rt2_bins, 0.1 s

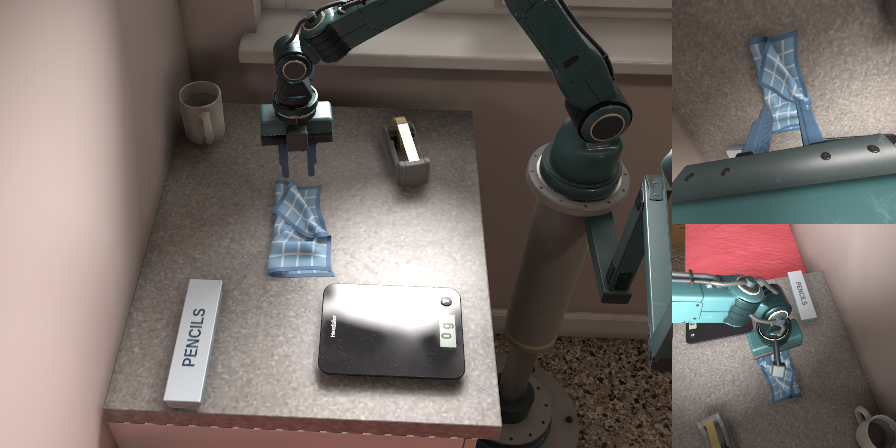R 485 86 988, 0 0 -100, -99 -13 0, 31. Camera 371 1035 1909, 4 -67 -74, -100 -5 0

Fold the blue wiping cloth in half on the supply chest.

0 131 129 118 128 128 151 184
